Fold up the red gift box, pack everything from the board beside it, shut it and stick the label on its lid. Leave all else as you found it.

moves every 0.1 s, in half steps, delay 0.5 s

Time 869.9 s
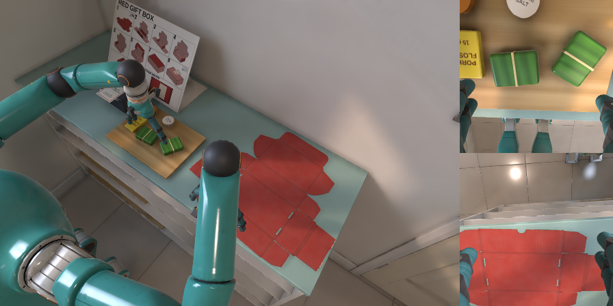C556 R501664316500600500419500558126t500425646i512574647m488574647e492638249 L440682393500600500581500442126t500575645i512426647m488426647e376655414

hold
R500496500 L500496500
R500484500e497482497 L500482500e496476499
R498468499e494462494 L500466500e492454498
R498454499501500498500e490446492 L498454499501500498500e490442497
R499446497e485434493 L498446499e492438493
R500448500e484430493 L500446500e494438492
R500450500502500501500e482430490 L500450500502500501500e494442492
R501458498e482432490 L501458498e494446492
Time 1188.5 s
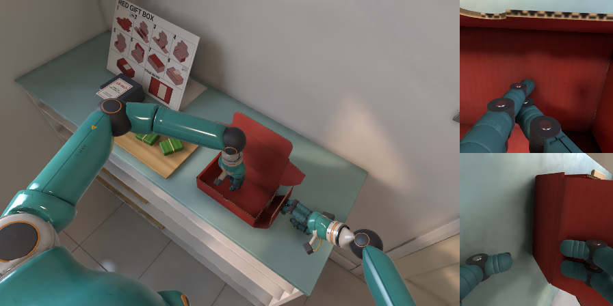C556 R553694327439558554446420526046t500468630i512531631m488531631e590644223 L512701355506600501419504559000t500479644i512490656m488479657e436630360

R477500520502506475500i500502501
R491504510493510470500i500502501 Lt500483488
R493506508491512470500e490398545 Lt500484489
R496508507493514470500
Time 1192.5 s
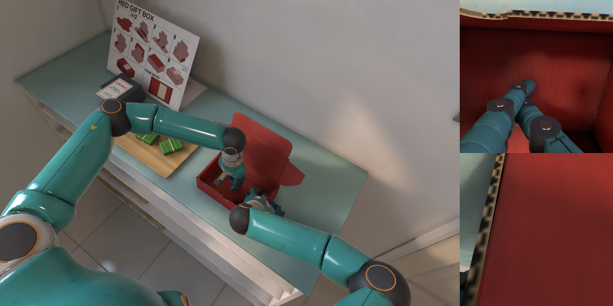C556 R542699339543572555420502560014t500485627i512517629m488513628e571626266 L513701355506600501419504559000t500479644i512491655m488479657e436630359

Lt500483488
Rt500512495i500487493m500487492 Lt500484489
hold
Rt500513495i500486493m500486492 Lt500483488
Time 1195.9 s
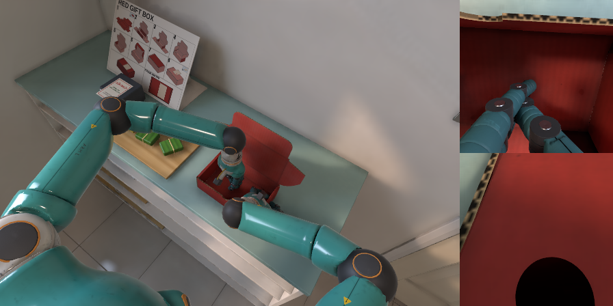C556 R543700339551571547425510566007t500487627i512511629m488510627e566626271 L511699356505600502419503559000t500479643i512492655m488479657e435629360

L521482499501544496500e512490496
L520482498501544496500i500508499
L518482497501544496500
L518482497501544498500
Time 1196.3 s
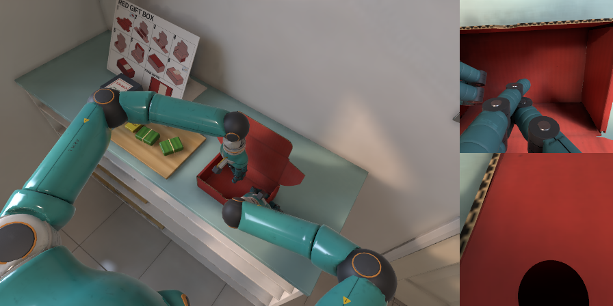C556 R543700339551571548425510566006t500487627i512511629m488510627e566626271 L513686356506600503426503567000t500477643i512485656m488477657e435622359

L520482498501544498500i500506499
L520482498501544496500
Rt500512497i500491495m500484487 L520482498501544496500
L525484495501544496500
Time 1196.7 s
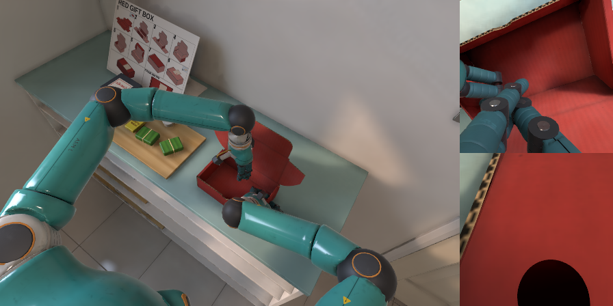C556 R543700339551571547425510566006t500487627i512511629m488510627e566626271 L518679355510600501456504590000t500476642i512483657m488477657e438620358

L532488492501544498500
L536494487503544499500e538494485
L545500479504544501500
L550502474504544501500
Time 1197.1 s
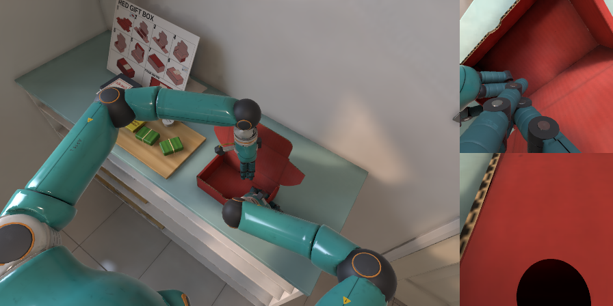C556 R543700339551571547425510566006t500487627i512510629m488510627e566626271 L522675354512599498488503599000t500476642i512482657m488477657e440619358

L554504469504544501500
L554512469503540503500
L552530471504530506500
L546540475506518506500
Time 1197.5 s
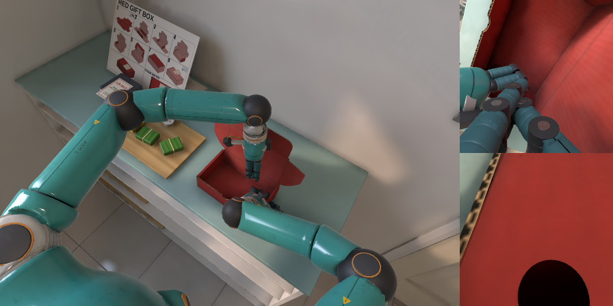C556 R543700339551571547425510566006t500487627i512510629m488510627e566626271 L528672352512599495522502598000t500476642i512482657m488477657e447619355

L533538481506508506500
L519526487
L506514496
Rt500511497m500484486
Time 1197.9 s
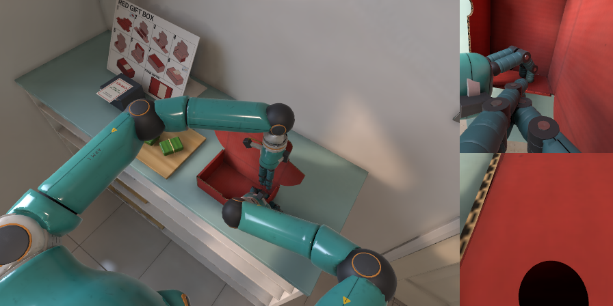C556 R543700339552571547425510566006t500487627i512510629m488510627e566626271 L539673345508599494551501586000t500476642i512482657m488477657e460620348

hold
hold
Rt500509498i500492496m500485487 L503506499500502500500
Rt500506500i500495498m500487489 L504512499
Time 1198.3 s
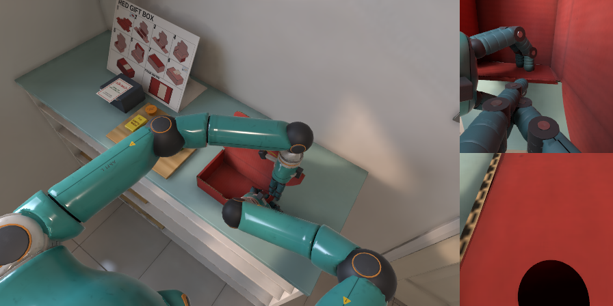C556 R543700339551571547425510566006t500488627i512510629m488510627e566626271 L546680341504600497559500581000t500476642i512482657m488477657e470623341

Rt500504501i500497499m500489492 L504516501
Rt500503500i500499499m500491493 L502516501
Rt500503500i500501500m500493495 L502518501
Rt500502499i500502501m500495497 L502522501i500507499
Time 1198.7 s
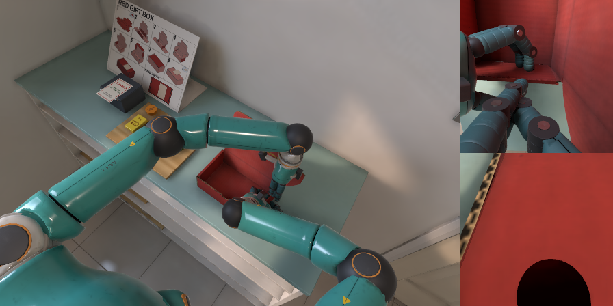C556 R543700339551571547425510566006t500487628i512510629m488510627e566626271 L547680341504600497559500581000t500476642i512482657m488477657e470623341

Rm500496499 L501526503i500508499
Rt500503499i500498499m500495499 L501528503i500509498
Rm500496499 Li500510498
Ri500498499m500496499 Li500511498
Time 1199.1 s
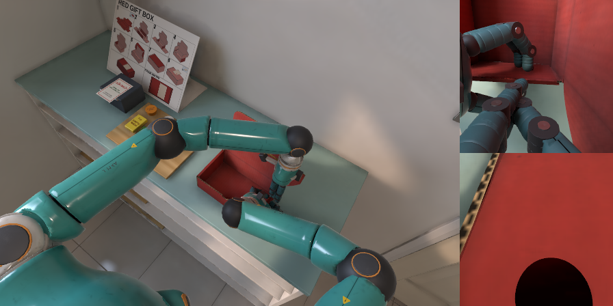C556 R543700340552571547425510566006t500486629i512510629m488509626e566626271 L547682341504600497559500581000t500476642i512482657m488477657e470625341

Rm500497500 L502524501i500513497
Rt500502500i500501501m500498501 Li500514497
Rm500499501 Li500515496
Rm500500501 Li500515496
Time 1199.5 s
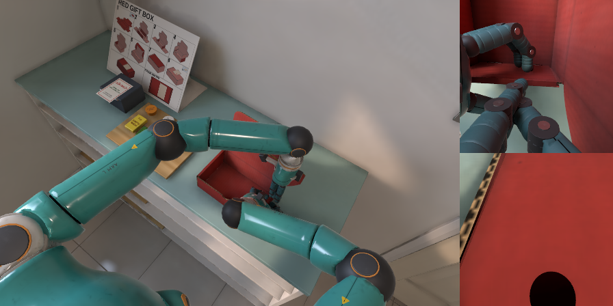C556 R543701339552571547425510566008t500486629i512511630m488509627e566626271 L547683341503600497559501581000t500477642i512482657m488477657e471625340

Rt500501499i500501501 L503524503i500516496
Li500515497
Rm500500501 Li500516496
R503502503i500501500m500501501 L503524503i500517496
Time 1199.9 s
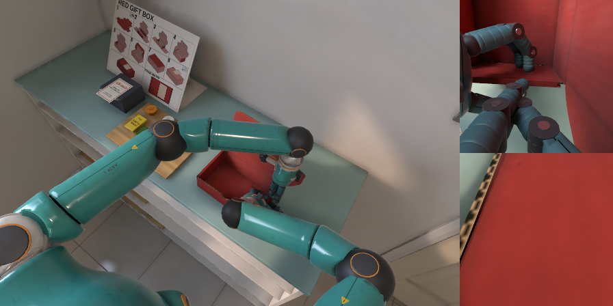C556 R543701339552571547425511566007t500486630i512510629m488509628e566626271 L547683340503600497559501580000t500477642i512483657m488477657e471625340

L501528503i500519495
Ri500501500m500501501 L501530504i500519495
L503532505i500520495e494508506
L503534505i500520495
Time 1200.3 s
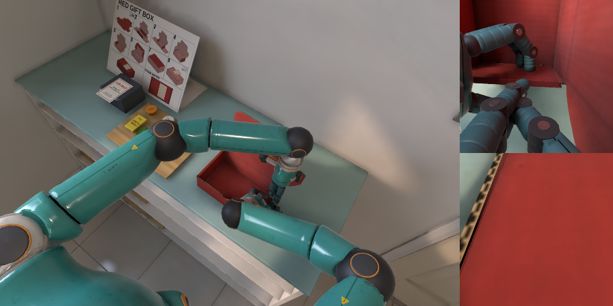C556 R543701339552571547425511566008t500485630i512511630m488509629e566626271 L547683340503600496559501580000t500476642i512484656m488477657e471625340

Li500521494
Li500523494
Li500524493
Li500525493
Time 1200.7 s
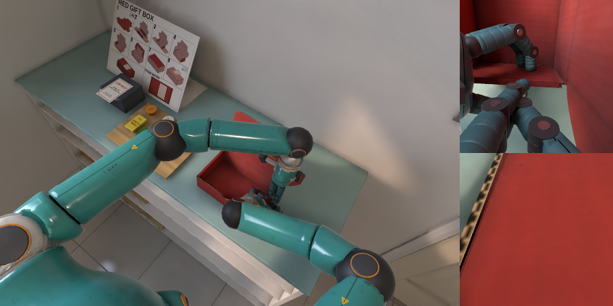C556 R543701339552571547426510566009t500485630i512512630m488510629e566626271 L547683340503600497559501580000t500477642i512485656m488477657e471625340

Li500527492
Li500528492
Rt500500499i500501500m500501500 L504532506i500528491
R503500505501500503500t500497500i500504501m500505501 L504528506i500529490
R503500503503498503500t500495500i500507500m500508500 L503522503i500530490
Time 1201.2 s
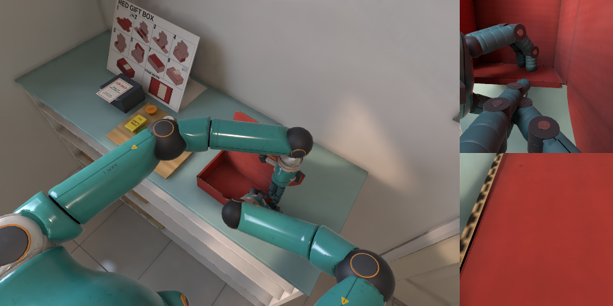C556 R543701339552571547426510566009t500485630i512512630m488511630e566626271 L547683340502600496559502580000t500477643i512485657m488477657e471625340

R503500503503496505500t500495500m500508500 L503516503i500531489
R501500503503494505500i500504500m500505500 L504508506i500530490
R501498503504494506500 L504500506i500531489
R502496501504494506500 L503490505i500530489
R500496500 L501482503i500514496
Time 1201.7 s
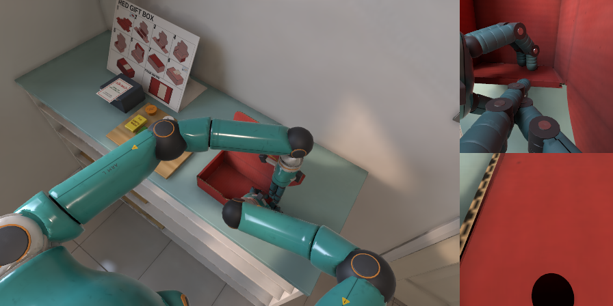C556 R543701340551572548425509566013t500484630i512514631m488513631e566626271 L547683340502600496559502580000t500477643i512486657m488477657e471625340

R500498500501498503500 L500484500i500505499
Li500503499
Li500504499
Li500504499
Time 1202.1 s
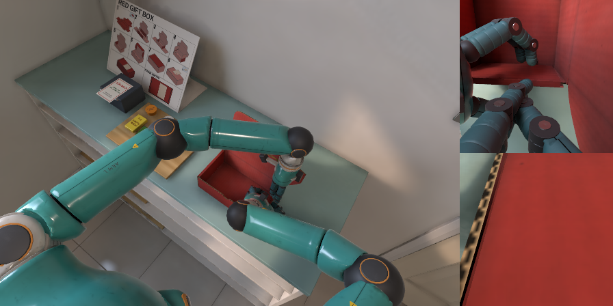C556 R543700340546572552422504563023t500480629i512519630m488519630e569626269 L547683341503600497559501581000t500478643i512488656m488478657e471624341

Li500506499
hold
hold
R499502497
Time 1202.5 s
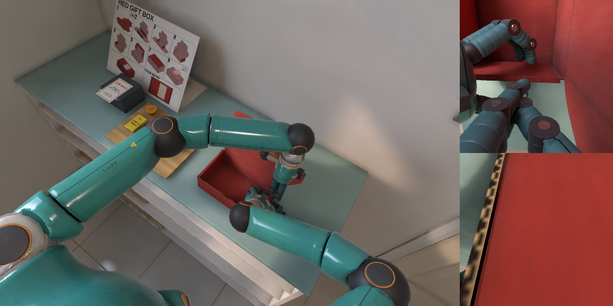C556 R543699340544572553421502562023t500479629i512519630m488519630e570625267 L547680341504600497559500581000t500477642i512485656m488477657e470623341

R499502496
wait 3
L462492527
L424484553500498500500
R497502501 L406484562e411486561
L406492556e409488552
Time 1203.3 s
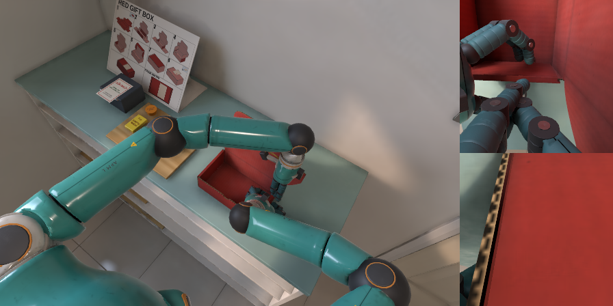C556 R543699339544572553421503562023t500479629i512519630m488519630e570625267 L547680341504600497559500581000t500476642i512484656m488477657e470623341

L408496556e410494544
L409500559e412500537
L409496561e413496528
L409502559e415498523
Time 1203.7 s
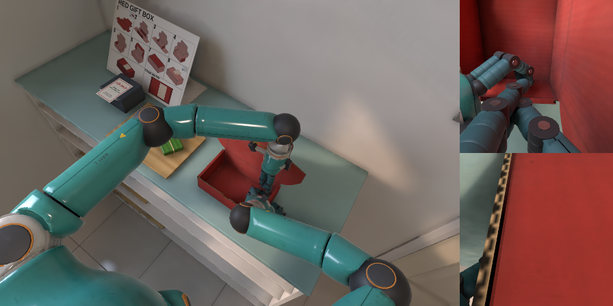C556 R543699339544572553421502562023t500479629i512519630m488519630e570625267 L537678348504600498559500581000t500476642i512484656m488477657e462622347

L417506553
L429518544
L448518536
L465518524
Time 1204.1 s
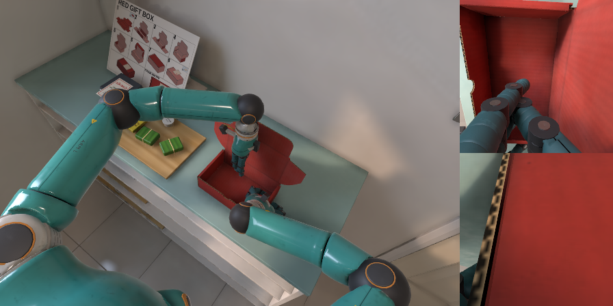C556 R543699339544572553421502562023t500479629i512519630m488519630e570625267 L520677359504600498559499581000t500476642i512484656m488477657e442620357

L482510511
L495504503
hold
hold
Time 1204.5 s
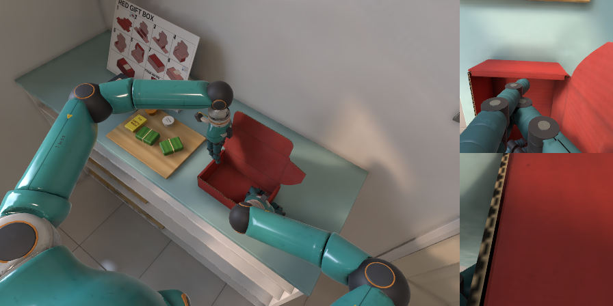C556 R543700339544572553421503562023t500479629i512519630m488519630e570626267 L501678370504600497559500581000t500476642i512484656m488477657e425621361

L499506502
L499512502
L499516502
L500514500
L500512500
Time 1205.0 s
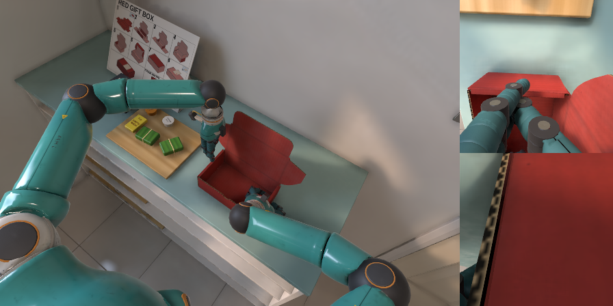C556 R543700339544572553421503562023t500479629i512519630m488519630e570625267 L497681374504600497559500581000t500476642i512484656m488477657e421622362

L500512500
hold
L500512500
hold
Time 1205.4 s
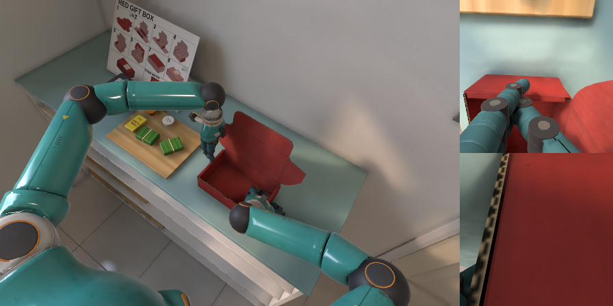C556 R543700340544572553421503562023t500479629i512519630m488519630e570626267 L497683374504600497559500581000t500476642i512484656m488477657e421623362

hold
L500516500
L500522500
L500524500m500510499
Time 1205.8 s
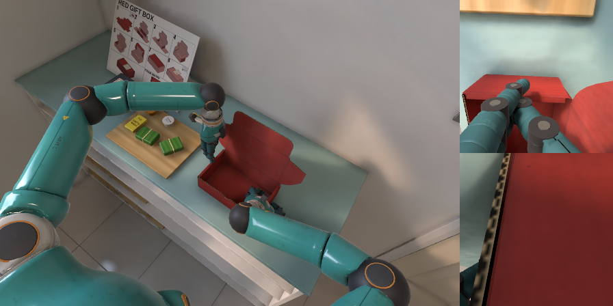C556 R543700339544572553421502562023t500479629i512519630m488519630e570626267 L497683374504600497559500581000t500476642i512484656m488477657e421623362

L500528500m500512498
L501532498m500514498
L499534497m500515498
Lm500517497
L500536500m500518497
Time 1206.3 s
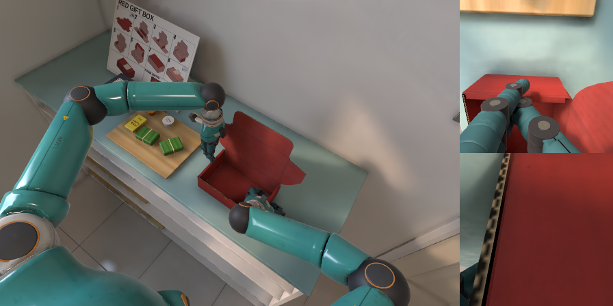C556 R543700339544572553421503562023t500479629i512519630m488519630e570626267 L497683374504600496559500581000t500476642i512484656m488477657e421624362

Lm500519497
Lm500521496
Lm500522496
Lm500526494
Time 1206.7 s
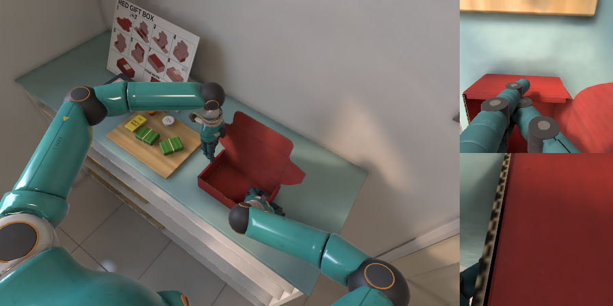C556 R542700339544572553421503562023t500479629i512519630m488519630e570626267 L497683374505600496559501581000t500477642i512484656m488478658e421624362

R503498503500498500500 L499534497m500527494
R507490504502496501500 L501530498m500529493
R508476502501494504500 L502524501m500529492
R501442490487496515500 L502518501m500531492
R496414473472498522500e518418464 L501508503m500532491
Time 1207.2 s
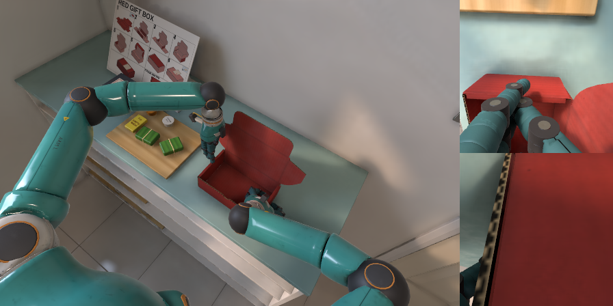C556 R542700339544572553421503562023t500479629i512519630m488519630e570626267 L497683374504600495559501581000t500477642i512485656m488478658e421624362

R520418452470500522500 L501498503
R550438436475500519500 L504484499504498499500m500517497e501482498
R570452428480500515500 L514466488502486501500i500503500m500509498
R570458433486500510500 L523456480502474501500m500507499
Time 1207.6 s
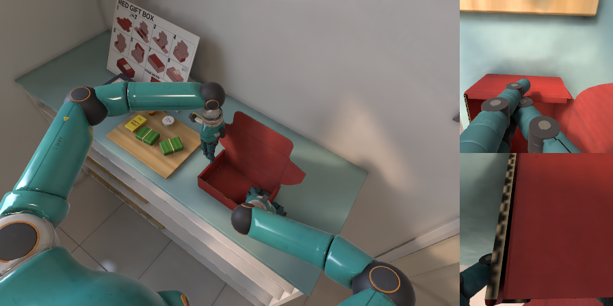C556 R543697339542573555420501560023t500479629i512519630m488519630e572624265 L497683374504600495559502581000t500477643i512485656m488479658e421624362

R543478457492500506500 L523476480502462501500
R514494488 L520498485499454502500m500506499
L516510489499452502500m500508499
L517510487499452502500
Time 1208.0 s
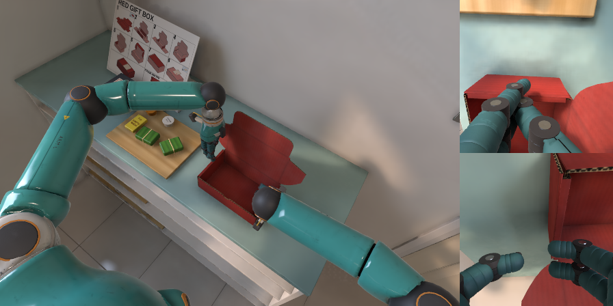C556 R548682329530587540419500559023t500479629i512519630m488519630e578610253 L497682374504600496559501581000t500477643i512485656m488482657e421622362

L518510483499452502500m500508499
R501502498 L518510485499452502500m500507499e518496497
L517508487499452502500m500508499
L517508487499452502500m500507499
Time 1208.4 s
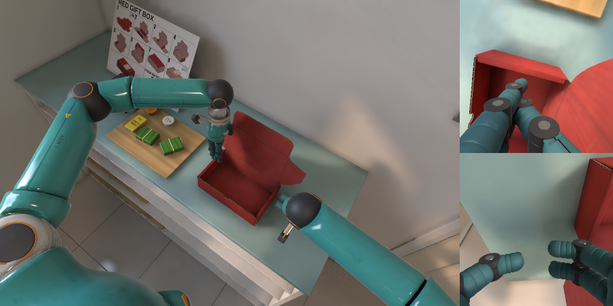C556 R557675320525590535419500559023t500479629i512519630m488519630e584606240 L501676370503600498535500594000t500477642i512482657m488478657e425619361

L515508486499452502500m500508499
L516508484500452500500
L517506487502452501500
L517508487499454502500
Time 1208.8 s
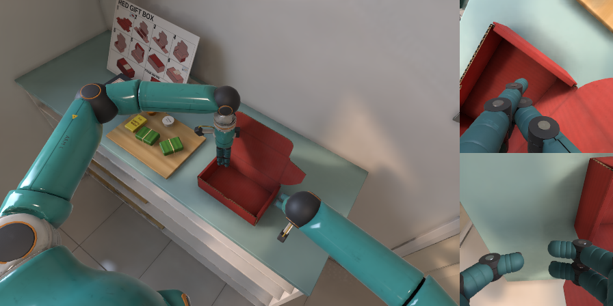C556 R557676320525590534419500559023t500479629i512519630m488519630e584606240 L505678367503600499500501600000t500476642i512482657m488478657e429620360

L518508485499452502500
L516510484499452502500e521496494
L518508485499452502500
L517508487499456502500
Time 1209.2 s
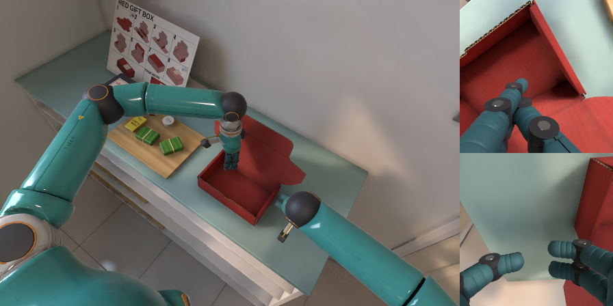C556 R557676320525590534419500559023t500479629i512519630m488519630e584606240 L508679364502600500468501595000t500476642i512482657m488478657e433620360

L511506491500472500500
hold
L500500500
L500502500
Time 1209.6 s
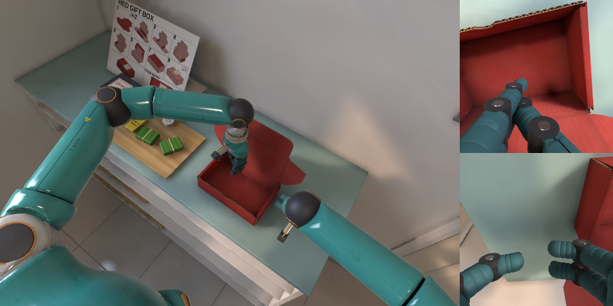C556 R557676320525590534419500559023t500479629i512519630m488519630e584606240 L512681361501600500437500577000t500476642i512482657m488478657e438620359

hold
hold
R502500501
R502498501
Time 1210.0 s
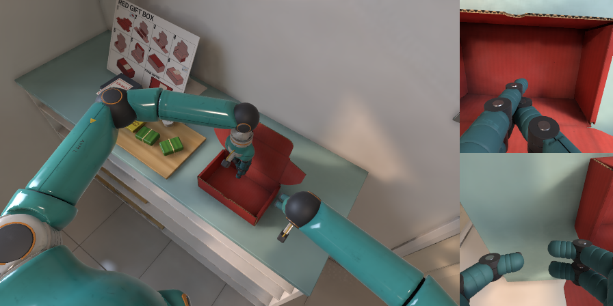C556 R557676320525591534419500559023t500479629i512519630m488519630e584606240 L515682359500600500419500558000t500476642i512482657m488478657e440620358

hold
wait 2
R522494459500506513500 L466470493503498499500
R544486418500514525500e531494386 L435442487505496497500
R553480397503516530500e525490361 L416434485505494497500
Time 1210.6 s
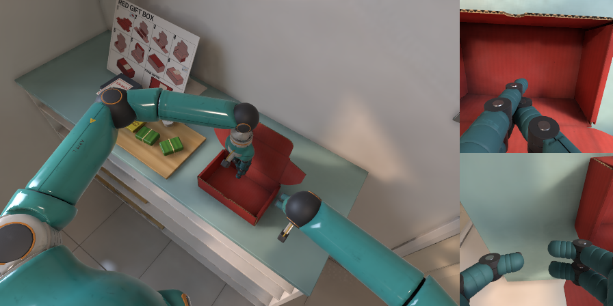C556 R557675320525591534419500559023t500479629i512519630m488519630e584606240 L515682359500600500419500559000t500476642i512482657m488478657e440620358

R550482399503514530500 L409446487505494497500
R551484403501514530500 L405462494505494497500
R552484405500516532500 L401476499503496499500
R551478407503516530500 L398478498503496499500
R554480404501516530500 L394480495503496499500
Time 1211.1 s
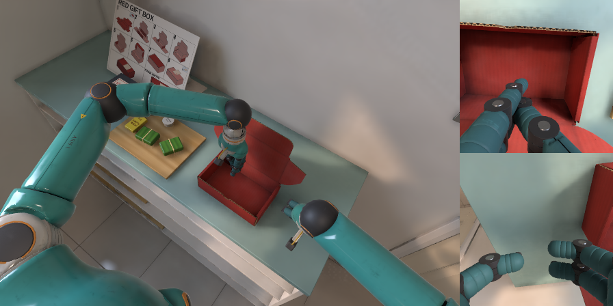C556 R562674312519592533423493563023t500479629i512519631m488519630e587606228 L508676358501600502418500558000t500476642i512482657m488478657e433616359

R554482404501514530500 L397482494503496499500
R552484412501514528500 L407482495503496499500
R533490445501508517500 L444488498
R510498482500502506500 L481496500
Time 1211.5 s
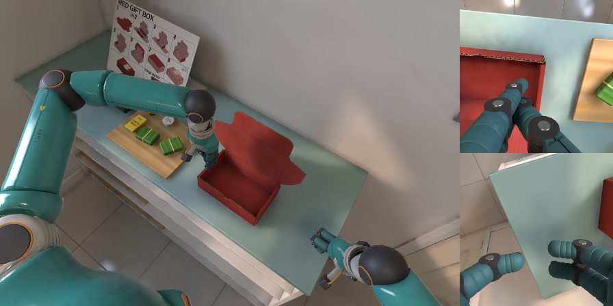C556 R572670290501594534434475571023t500479629i512519631m488519630e587605197 L488667356503600506416500554000t500476642i512482657m488478657e411610360

hold
R501502503
hold
hold
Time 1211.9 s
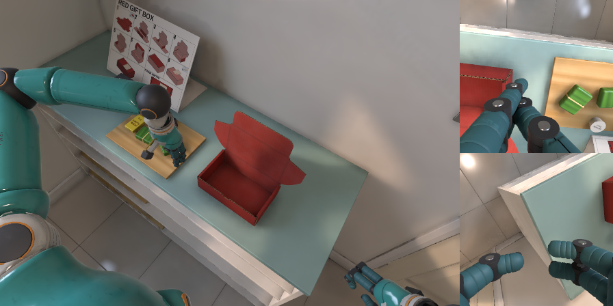C556 R583666270485592537449461577023t500479629i512519631m488519630e579605175 L466663355505599509414500552000t500476642i512482657m488478657e388607354

hold
L500498500
hold
hold
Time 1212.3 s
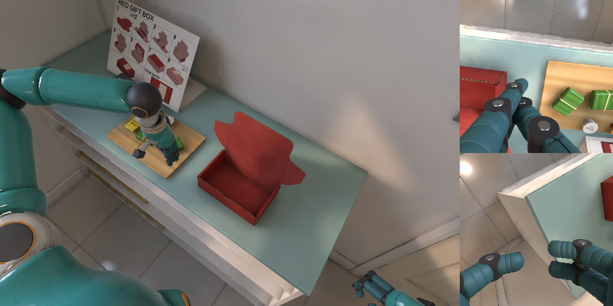C556 R585666267482591537451459577023t500479629i512519631m488519630e578605173 L463662355505599509414500551000t500476642i512482657m488478657e386607353

hold
Lt500492495i500502500m500505500
Lt500517508i500486500m500490500
Lt500549514i500465497m500471497
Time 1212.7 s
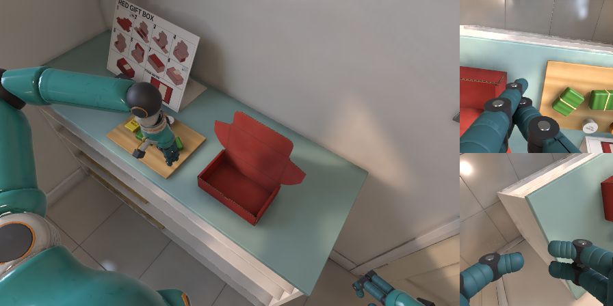C556 R585666267482591537451459577023t500479629i512519631m488519630e578605173 L463662355505599509414500551000t500476642i512482657m488478657e386607353

Lt500581509i500452492m500459493
Lt500582499i500452489m500459490
Li500469490m500471491
Li500483492
Lt500513494
Lt500508497
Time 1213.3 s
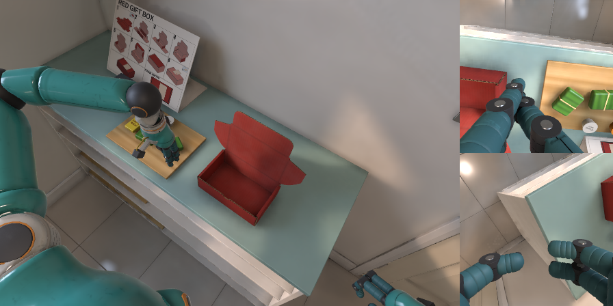C556 R585666267482591537451459577023t500479629i512519631m488519630e578605173 L463662355505599509414500551000t500489648i512475658m488470658e386607353

Rt500498502i500503502m500502502 Lt500504498m500499499
Rt500488511i500514511m500514511 Lt500502499
Rt500470517i500533517m500533517
Rt500454514i500542514m500542514
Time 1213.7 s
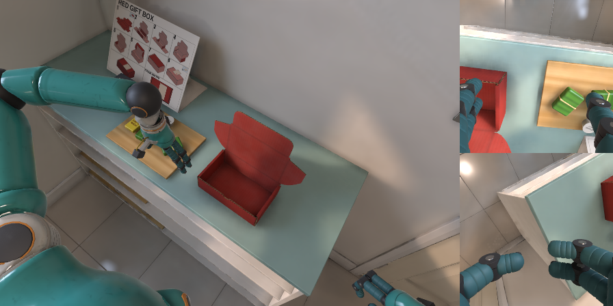C556 R585666267482591537451459577023t500479629i512519631m488519630e578605173 L463662355505599509414500551121t500568649i512430649m488429648e386607353

Rt500463506i500536506m500536506
Rt500477499m500521500
Rt500489498i500513498m500513498
hold
